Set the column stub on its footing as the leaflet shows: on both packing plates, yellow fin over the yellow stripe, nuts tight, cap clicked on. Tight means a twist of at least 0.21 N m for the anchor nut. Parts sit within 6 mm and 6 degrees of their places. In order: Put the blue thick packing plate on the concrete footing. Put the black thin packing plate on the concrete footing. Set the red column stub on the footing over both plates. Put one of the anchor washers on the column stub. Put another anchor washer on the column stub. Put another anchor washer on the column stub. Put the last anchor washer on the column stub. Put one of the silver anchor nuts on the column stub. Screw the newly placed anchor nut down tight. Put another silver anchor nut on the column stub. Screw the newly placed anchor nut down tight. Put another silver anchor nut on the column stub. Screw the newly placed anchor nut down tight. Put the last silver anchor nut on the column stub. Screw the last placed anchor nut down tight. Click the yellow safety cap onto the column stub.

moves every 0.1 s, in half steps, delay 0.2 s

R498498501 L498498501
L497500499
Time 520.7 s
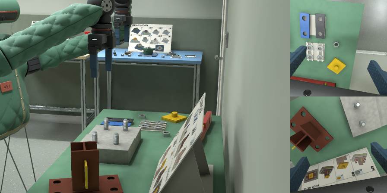C514 R466567589499600500528500596110e363566540 L473562744500600500528500596110e457562856

L497504495500500500496e502494495
L497512486500498500500e500486496
R496496502 L495522478500498500491e499480494
L494534467500498500500e501474488
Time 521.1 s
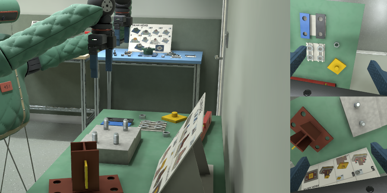C514 R466567589499600501528500596110e363567540 L473563743500600501528500596108e456561856

L494544458499496498496e504474482
L493552450e517490471
L492558444500496500495e528506459
L493560438e535516451
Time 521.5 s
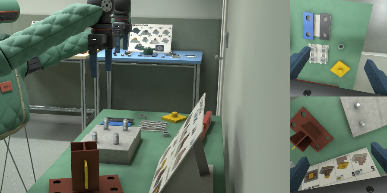C514 R466567589499600501528500596110e363566540 L472571735500600501526499597097e456555854

L493560438497496499495e535518449
L492558441
L492556444500498500495
L492558444500496500500
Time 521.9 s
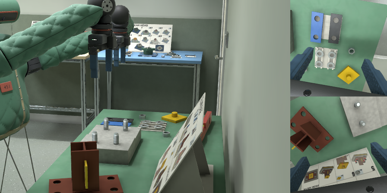C514 R466567589499600501528500596110e363567540 L471585721500600501523499597087e461556845

L492562441498496501496
L492564441497496499500e530522444
L492564444499496498495
L490566454
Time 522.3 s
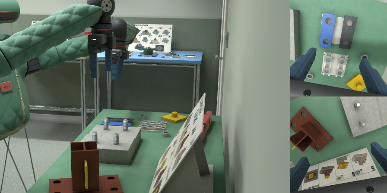C514 R466567589499600501528500596110e363567540 L470600707499600501520499598078e469561832

L492576466498498501497
L496574484498496501500e514538479
L497574495
L497562499499498498500
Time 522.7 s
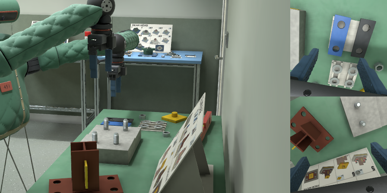C514 R466567589499600501528500596110e363566540 L469614699500600501518500598070e473566825

L496552502500496500500
L498536501
L499522503
L499508503
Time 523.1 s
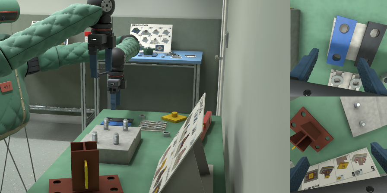C514 R466567589499600501528500596110e363566540 L469627698500600501516499599070e475572824

L499502503
hold
hold
hold
hold
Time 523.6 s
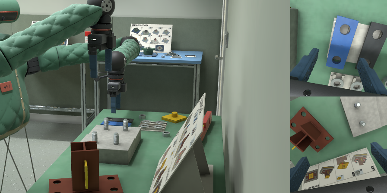C514 R466567589499600501528500596110e363566540 L469630698500600501516499599070e475574824

L497496504
L496494505
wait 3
L499502503
L500510504499500498497
L500520504
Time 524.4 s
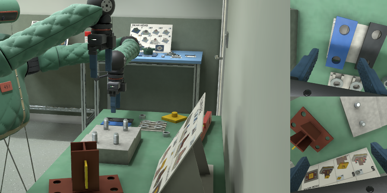C514 R466567589499600501528500596110e363566540 L468630698500600501516499599070e475574825

L500528504500502500500
L500532504
L500536504498502501500e502518499
L500536504e502520499
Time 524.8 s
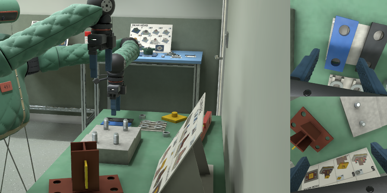C514 R466567589499600501528500596110e363566540 L469634699500600501516499599067e475576825

L500532504499500498497
L499532503
L498532501
L498522501
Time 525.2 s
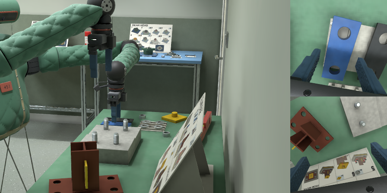C514 R466567589499600501528500596110e363566540 L469642699500600500517500598064e475580826

L496512502
hold
hold
L499498503500500500460
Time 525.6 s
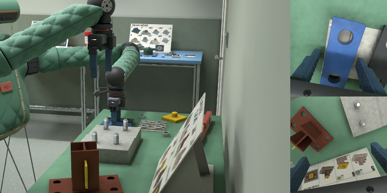C514 R466567589499600501528500596110e363567540 L469647699500600500517500599064e475583825

L499498503500500500460
L499498503500500500460
hold
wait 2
L498496501500500500460
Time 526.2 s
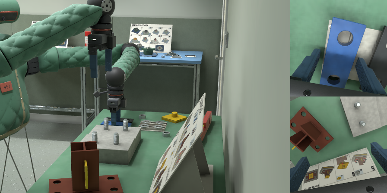C514 R466567589499600501528500596110e363567540 L469648699500600500517500599064e475583825

L499496503500500500490
L499496503498500501490
L499496503500500500490
L498496501500500500500
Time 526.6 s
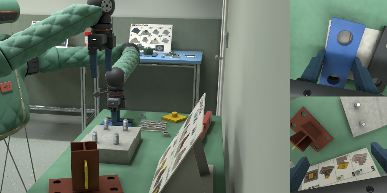C514 R466567589499600501528500596110e363567540 L469648699500600500517500599047e475583825

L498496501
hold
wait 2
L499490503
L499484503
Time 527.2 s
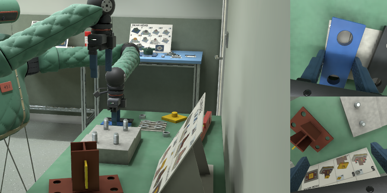C514 R466567589499600501528500596110e363567540 L469648699500600500517500599047e475583825

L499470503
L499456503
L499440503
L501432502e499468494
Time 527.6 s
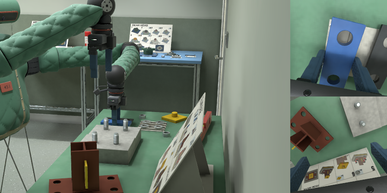C514 R466567589499600501528500596110e363567540 L469644699500600500517500599047e475582826

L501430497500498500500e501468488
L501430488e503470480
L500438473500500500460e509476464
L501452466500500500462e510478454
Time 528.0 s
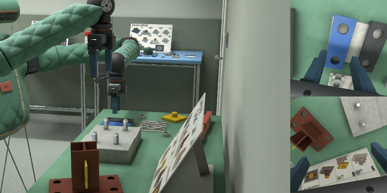C514 R466567589499600501528500596110e363566540 L469628698500600500516500599037e475573825

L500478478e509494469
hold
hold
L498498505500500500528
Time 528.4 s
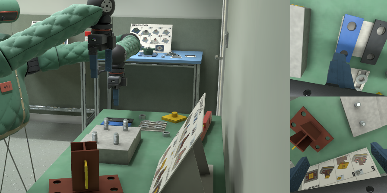C514 R466567589499600501528500596110e363566540 L470622693500600500516500599000e476570820

L499500503
L499504503500500500540
L496512506500500500540
L496520511500500500540
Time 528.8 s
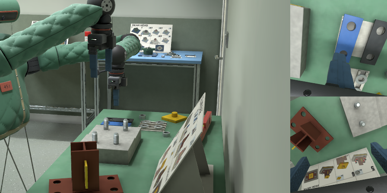C514 R466567589499600501528500596110e363566540 L470623693500600500516500599000e476570820

L497526515500500500540
L496528518500500500540
L496532518500500500525
L496534518
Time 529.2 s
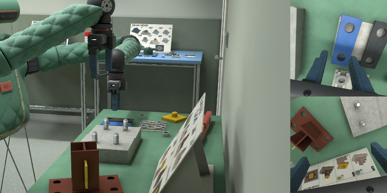C514 R466567589499600501528500596110e363566540 L469628695500600500516500599049e476573821

L497534515
L497534513
L497534508
L498534505e503518496
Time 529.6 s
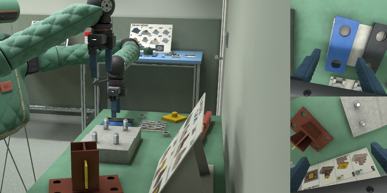C514 R466567589499600501528500596110e363566540 L469636698500600501516499599063e475577824

L498534505
L499532503
L499528503
L499524503
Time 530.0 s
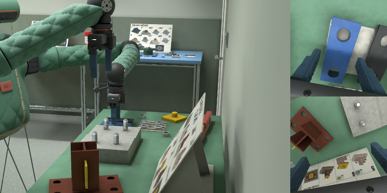C514 R466567589499600501528500596110e363566540 L469644699500600501516499599063e475580825

L499516503
L498510501
hold
hold
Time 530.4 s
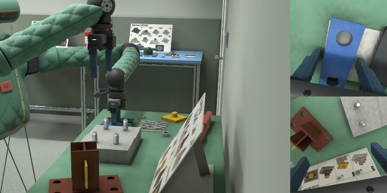C514 R466567589499600501528500596110e363566540 L469649699500600501516499599063e475584825

L499496503500502500460
L499498503500502500460
L499498503498500501460
L499498503498500501490
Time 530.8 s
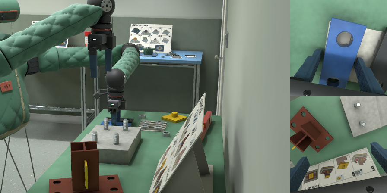C514 R466567589499600501528500596110e363566540 L469649699500600501517499599049e476584825

L499498503500500500490
L498498501500500500490
hold
hold
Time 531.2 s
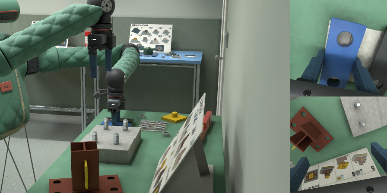C514 R466567589499600501528500596110e363566540 L469649699500600501517499599047e475584825

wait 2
L499496503
L499494503
L499490503
L498486501
L498482501
L499482503
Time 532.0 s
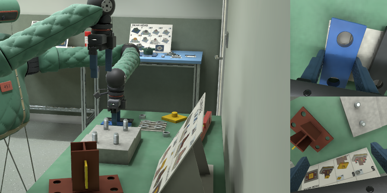C514 R466567589499600501528500596110e363566540 L469649699499600500517500599047e475584825

L499482503
L499480503
L498482501
hold
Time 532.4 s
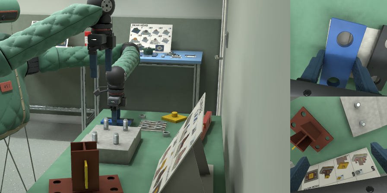C514 R466567589499600501528500596110e363566540 L469646699500600500517500599047e475583825

L498492501
hold
L499494503
hold
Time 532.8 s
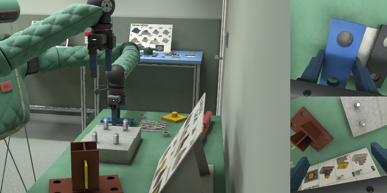C514 R466567589499600501528500596110e363566540 L469644699500600500517500599047e475582825

hold
L498492501
L498488501
L498482501
L497476504
L499468503500498500500
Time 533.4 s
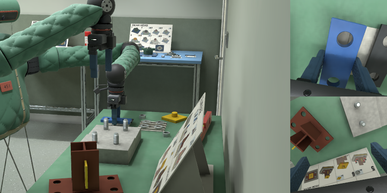C514 R466567589499600501528500596110e363566540 L469644699500600500517500599047e475582825

L500462504e500484496
L499454503e500478496
L499450503e500482496
L499444498e501480493
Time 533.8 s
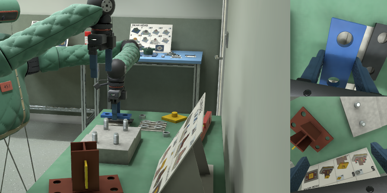C514 R466567589499600501528500596110e363566540 L469638699499600500516500599047e475579825

L498446492e503482485
L499452480e508484471
L502458470e510484463
L503470458499498498500e513488451
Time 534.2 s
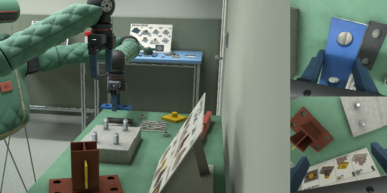C514 R466567589499600501528500596110e363566540 L469627697499600500516500599047e475574825

L501480453e515494445
L501486453e515500445
L501490454e513502446
L501496454e512502444
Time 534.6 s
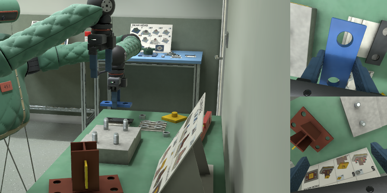C514 R466567589499600501528500596110e363566540 L470622688500600500515500599047e477570816

L500496455
L502494452
L504494451500498500500
L503494449
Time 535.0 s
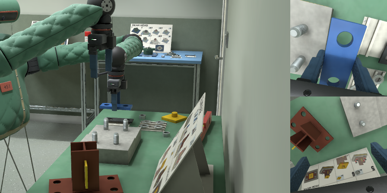C514 R466567589499600501528500596110e363566540 L471622677500600500515500599047e479569805

L501496450
L501494454
R497496504 L502494459
L500496464
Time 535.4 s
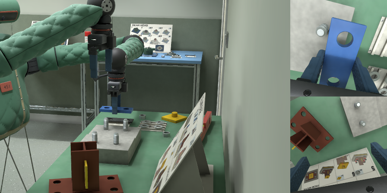C514 R466567589499600501528500596110e363566540 L472623664500600501514499599047e481569791

L501500470
L499506480e502508470
L500508491e502508481
L497504499e502510490
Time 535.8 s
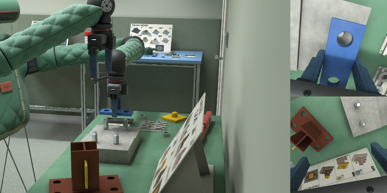C514 R466567589499600501528500596110e363566540 L472623658500600501514500599047e482569785

L496500502e502512490
Le502510490
L499496503500498500500
hold
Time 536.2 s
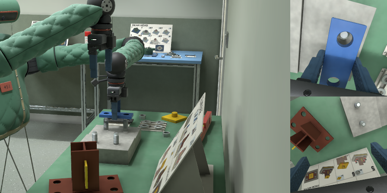C514 R466567589499600501528500596110e363566540 L472625657500600500514500599047e482570784

hold
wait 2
L496494502
L496496502
L495498503500502500500
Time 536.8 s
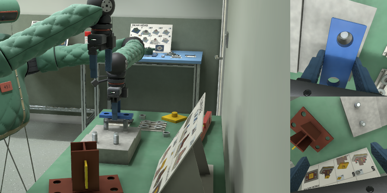C514 R466567589499600501528500596110e363566540 L472626657500600500514500599047e482570784

L496500502
L496500502
L496502502
L497504504
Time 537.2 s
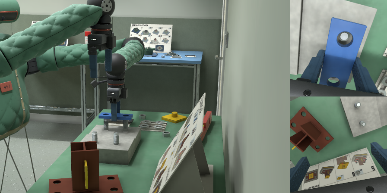C514 R466567589499600501528500596110e363566540 L472627657500600501514499599047e482571783

L497504504
L496504502
L498504501
L498506501
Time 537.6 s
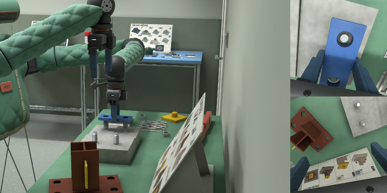C514 R466567589499600501528500596110e363566540 L471629657500600501514499599047e482572784

L499506503
L499506503
L499504503
L496506502
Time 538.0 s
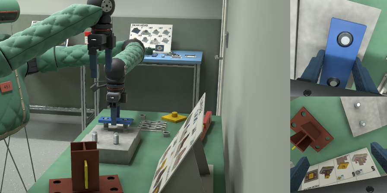C514 R466567589499600501528500596110e363566540 L471631657500600501514499599047e482573783

L496506502
L499506503
L501504502
L499504503
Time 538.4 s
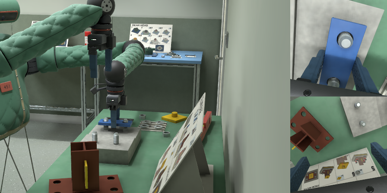C514 R466567589499600501528500596110e363566540 L471634657500600501514499599047e482574783

L499504503
L499504503
L499504503
L496504502
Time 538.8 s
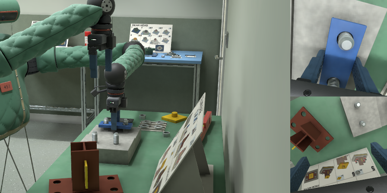C514 R466567589499600501528500596110e363566540 L472636657500600501514499599047e483576783

L496504502
L499504503
L501504502
L501502502
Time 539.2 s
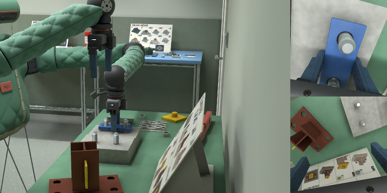C514 R466567589499600501528500596110e363566540 L471638657500600501514499599047e483577783

L499494503
hold
hold
hold
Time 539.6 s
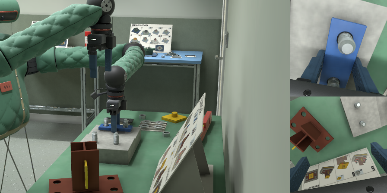C514 R466567589499600501528500596110e363566540 L472638657500600500514500599047e483577783

hold
hold
L499496503
L499502503498500501514
hold
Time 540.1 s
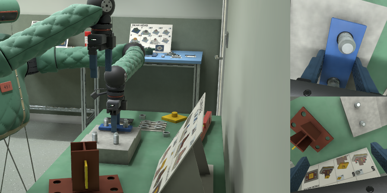C514 R466567589499600501528500596110e363566540 L472638657500600501514500599047e483577783

L499502503500500500500
hold
hold
hold
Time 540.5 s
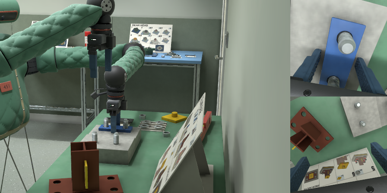C514 R466567589499600501528500596110e363566540 L472638657500600500514500599061e483577783

L499496503
L499490503
L499476503
L497462504
L498448505
L497440513
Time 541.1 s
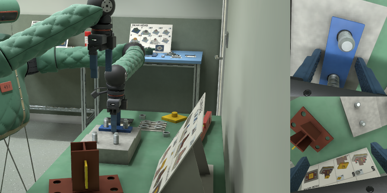C514 R466567589499600501528500596110e363566540 L472637657499600500514500599061e483577783

L499444534
L500456561
L500474579
L499490586e492502573
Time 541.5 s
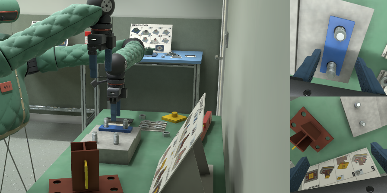C514 R466567589499600501528500596110e363566540 L472626660500600500514500599061e482571787

L498500584e491506574
L499502586e488510578
L498504584
L496500585
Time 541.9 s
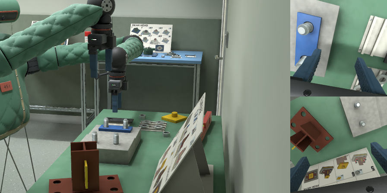C514 R466567589499600501528500596110e363566540 L472623677500600500514500599061e480570804

L497500587
L500502588
L501502587e474512576
L501502585500500500503e470508574
